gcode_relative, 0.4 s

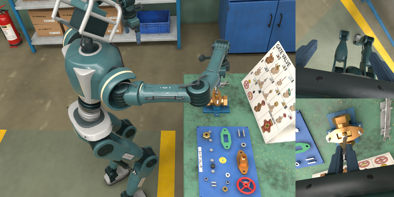R 519 -288 171, 0 0 -100, 60 80 0, 9. L 314 161 287, 0 0 -100, 0 -100 0, 110. Base. Camera -250 -1054 1196, 31 62 -72, 84 -53 -9

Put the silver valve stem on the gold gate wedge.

T1 G91 G1 X0.7 Y-2.7 Z-2.6 A0.0 B0.0 C0.0 S0.2
